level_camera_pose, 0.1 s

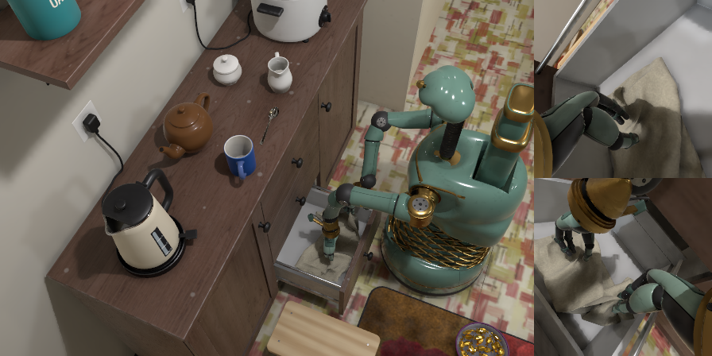R 141 1843 1024, 21 97 -15, -95 24 22, 0, tips 12 34 106, 17 41 105, 2 39 106. L 57 1915 908, 12 94 31, 11 -32 94, 26, tips 13 -20 105, 17 -58 106, 3 -59 106. Camera 2068, -8 84 54, 100 10 0
R535961506521597485405524522000t500500500i500500500m500500500 L514979477512594531511468594026t500500500i500500500m500500500

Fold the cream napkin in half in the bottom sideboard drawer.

Rt502515495i499491496m501495497 L514976471511597522509477597026
